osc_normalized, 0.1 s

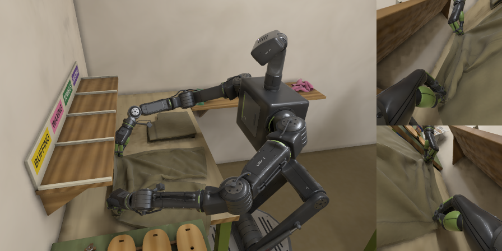R 674 -193 32, 26 12 -96, 48 84 24, 0, tips 18 62 116, 25 48 123, 5 44 121, -10 43 56, -22 42 51. L 676 161 33, 29 -16 -94, -58 75 -31, 0, tips 14 -42 124, 24 -48 125, 6 -49 125, -10 -43 56, -22 -42 51. Base. Camera 563 908 844, -18 -84 -52, -98 21 1

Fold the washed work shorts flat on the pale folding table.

[0.000, 0.000, 0.000, 0.000, 0.000, 0.000, 1.00, 0.000, 0.000, 0.000, 0.000, 0.000, 0.000, 0.000, 0.000, 0.000, 0.000, 0.000, 0.000, 0.000, 0.000, 0.000, 0.000, 0.000, 0.000, 0.001, -0.009, 0.013, 1.00, 0.000, 0.000, 0.000, 0.000, 0.000, 0.000, 0.000, 0.000, 0.000, 0.000, 0.000, 0.000, 0.000, 0.000, 0.000, 0.000, 0.000, 0.000]
